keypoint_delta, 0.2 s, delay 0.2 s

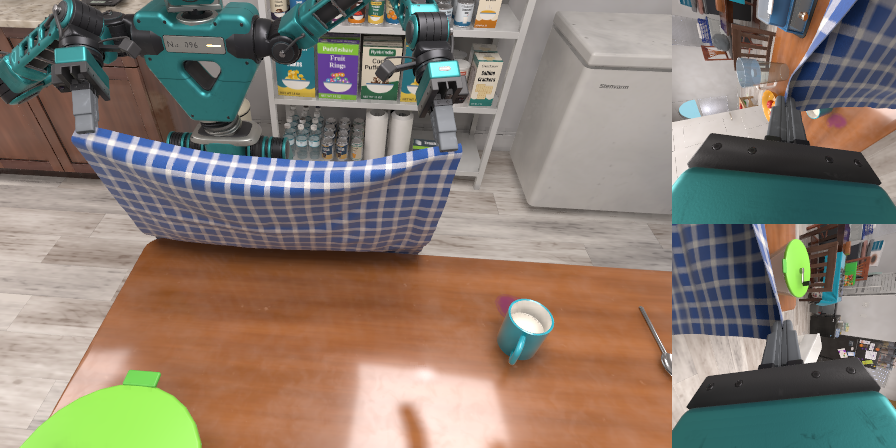R -419 383 637, 18 56 -81, 9 -83 -55, 2. L 181 383 587, 11 56 -82, -3 83 56, 2. Camera 761, 0 69 72, 100 -1 0

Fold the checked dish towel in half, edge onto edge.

R498556443496488490495495496 L486556441514487494515494500
